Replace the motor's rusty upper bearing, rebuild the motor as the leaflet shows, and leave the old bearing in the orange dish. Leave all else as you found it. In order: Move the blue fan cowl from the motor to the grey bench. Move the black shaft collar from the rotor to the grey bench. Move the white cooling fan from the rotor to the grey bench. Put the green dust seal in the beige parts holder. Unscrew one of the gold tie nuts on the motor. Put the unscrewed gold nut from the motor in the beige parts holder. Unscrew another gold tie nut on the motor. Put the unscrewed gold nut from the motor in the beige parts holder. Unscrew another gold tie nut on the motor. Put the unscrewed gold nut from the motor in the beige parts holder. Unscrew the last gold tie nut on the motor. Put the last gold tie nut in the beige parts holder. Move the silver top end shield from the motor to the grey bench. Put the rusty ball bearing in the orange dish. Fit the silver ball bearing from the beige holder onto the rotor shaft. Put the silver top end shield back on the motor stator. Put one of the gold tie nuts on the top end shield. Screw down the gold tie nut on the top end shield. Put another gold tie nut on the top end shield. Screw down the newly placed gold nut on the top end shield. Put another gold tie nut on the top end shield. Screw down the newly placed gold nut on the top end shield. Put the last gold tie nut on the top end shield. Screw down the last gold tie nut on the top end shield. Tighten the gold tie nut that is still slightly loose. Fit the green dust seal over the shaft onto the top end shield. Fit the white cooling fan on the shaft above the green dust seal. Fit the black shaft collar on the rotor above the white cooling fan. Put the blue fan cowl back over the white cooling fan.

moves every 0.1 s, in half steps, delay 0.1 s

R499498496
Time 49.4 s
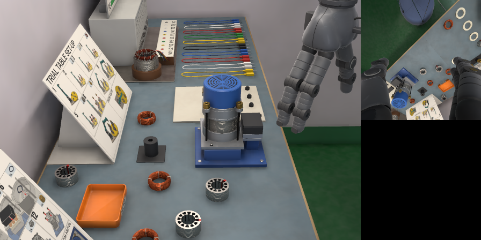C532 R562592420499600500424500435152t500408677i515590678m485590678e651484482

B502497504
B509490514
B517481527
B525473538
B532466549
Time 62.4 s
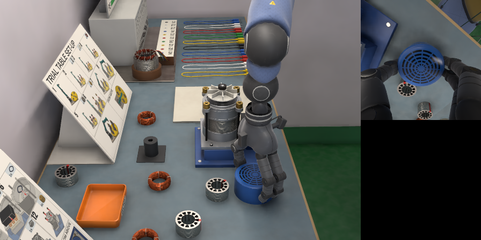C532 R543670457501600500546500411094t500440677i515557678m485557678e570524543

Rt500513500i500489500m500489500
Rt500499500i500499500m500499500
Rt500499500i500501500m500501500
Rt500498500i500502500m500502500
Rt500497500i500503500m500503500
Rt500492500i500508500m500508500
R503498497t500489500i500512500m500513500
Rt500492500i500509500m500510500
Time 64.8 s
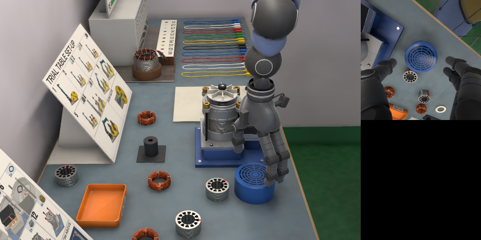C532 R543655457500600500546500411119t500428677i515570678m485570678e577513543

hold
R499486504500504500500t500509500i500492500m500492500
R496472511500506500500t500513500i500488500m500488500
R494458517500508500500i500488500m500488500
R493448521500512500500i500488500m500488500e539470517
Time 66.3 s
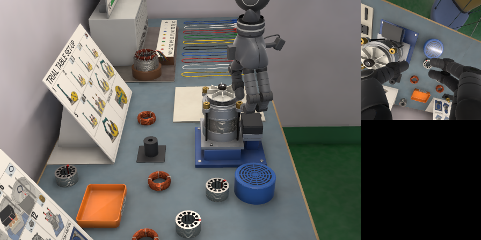C532 R537620474500600499520499402039t500464661i515526660m485526660e604496553

R485470541502512501500t500506499e531494514
R482486549501512498500t500505500i500499500e524502516
R483498553501514498500t500505500e518512523
R480504555502512501500e515516524
R480510555502512501500t500504499i500498499m500497499e512518521
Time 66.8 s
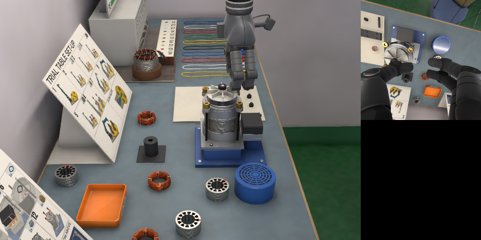C532 R533616488501600499508499400028t500473659i515524660m485523660e611497558

R483512553502512501500t500500499i500499500m500499500e512520521
R483512551502512501500t500501500m500501500e510520520
R485512548502512501500t500500501e508518520
R486508536502510501500m500501500
R493504523
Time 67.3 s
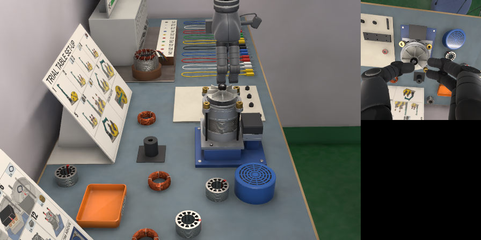C532 R528619503501600499496499400026t500475659i515523660m485523660e613501563

R497500510
hold
hold
hold
hold
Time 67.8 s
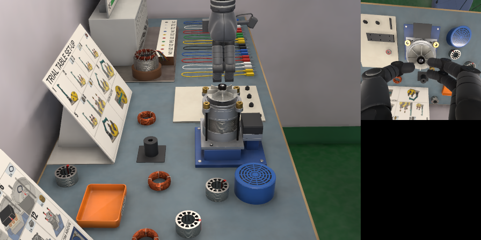C532 R527620505500600500495500400026t500475659i515523660m485523660e614501563

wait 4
R501510496500502500500
R501522496
R501530496
R504532495501500503500
R504524495
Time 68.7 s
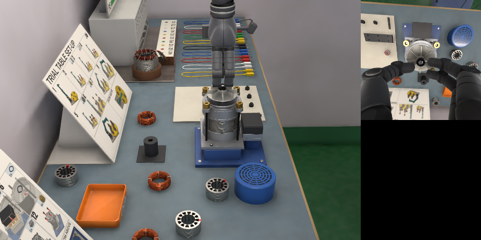C532 R527626505500600500494500400026t500475659i515523660m485523660e611505564

R503514497
hold
R501500496
Re500500500
hold
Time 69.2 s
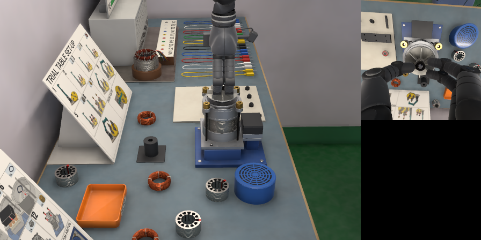C532 R527629505499600500494500400026t500475659i515523660m485523660e611506564

hold
Rt500504500i500496500m500496500
Rt500505500i500495500m500495500
Rt500505500i500495500m500495500
Rt500498500i500495500m500495500
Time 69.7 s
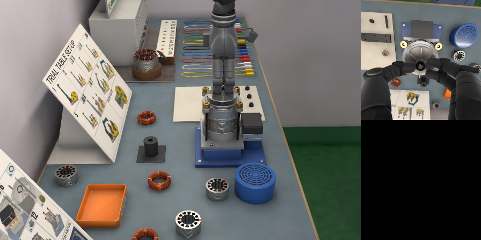C532 R527629505499600500494500400019t500479659i515519660m485520660e611506564

Ri500495500m500495500
Ri500495500m500495500
Ri500495500m500495500
Ri500495500m500495500
Ri500500499m500495500
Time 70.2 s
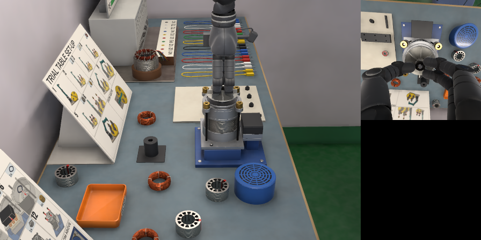C532 R527629505499600500494500400015t500476659i515513661m485513660e611506564

Rm500495500
Rt500506498i500496498m500498499
Rt500512495i500491496m500495496
hold
R501494498t500511495i500490495m500493495
